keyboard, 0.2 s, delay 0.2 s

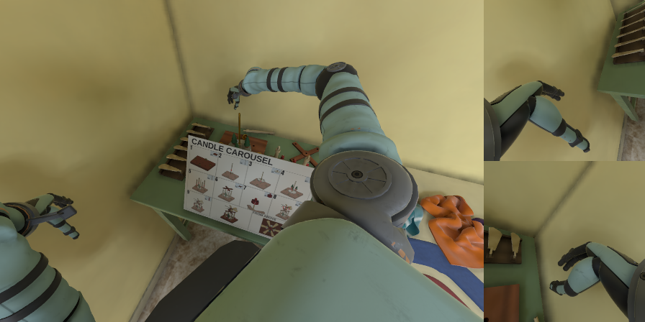R -22 436 687, -14 99 9, -48 -14 86, 30, tips 12 18 105, 20 60 106, 5 61 105. L -390 401 131, 0 100 0, 66 0 -75, 81, tips 13 10 103, 18 -89 104, 3 -90 105. Base. Head -41 49. Camera 627, 3 78 62, 100 -4 0

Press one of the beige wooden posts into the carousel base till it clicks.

R> d13 f12 w6 i1 e7 j2
